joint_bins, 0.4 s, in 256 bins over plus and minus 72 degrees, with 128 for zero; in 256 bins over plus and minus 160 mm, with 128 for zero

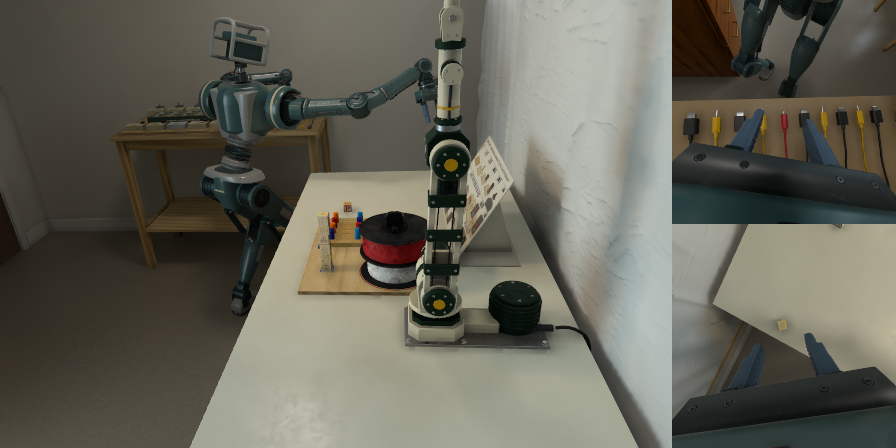R joints 93 75 -58 47 -136 110 68, 342 -756 237, -12 -32 -94, -95 33 1, 56. L joints 94 38 -92 84 -55 107 -113, 415 169 152, -55 -15 -82, -27 96 0, 56. Torso joints 301. Base. Camera -1540 -1691 786, 71 56 -44, 59 -80 -6

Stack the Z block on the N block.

121 130 128 129 133 123 131 131 128 128 128 128 128 128 128 129 128 128 128 128
